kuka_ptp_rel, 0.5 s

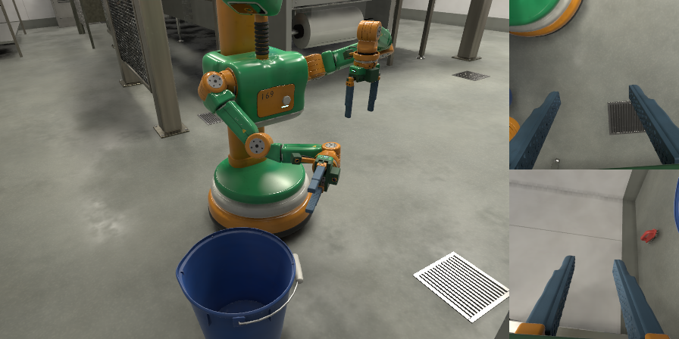R joints 43 -14 -50 56 -68 -99 -7, 509 -142 432, 64 -77 3, -2 -5 -100, 44. L joints 119 63 -85 120 119 -109 63, 277 209 486, 0 0 -100, 0 100 0, 80. Torso joints 220. Camera 1009 -536 893, -76 39 -52, 48 88 -4

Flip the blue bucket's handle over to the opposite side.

R: PTP_REL {A1 -0.07, A2 0.15, A3 -0.08, A4 0.50, A5 0.02, A6 -0.16, A7 -0.31}
L: PTP_REL {A1 -0.33, A2 -0.14, A3 0.34, A4 -0.09, A5 -0.09, A6 -0.09, A7 0.09}
SET_torso({t1 -43.1})
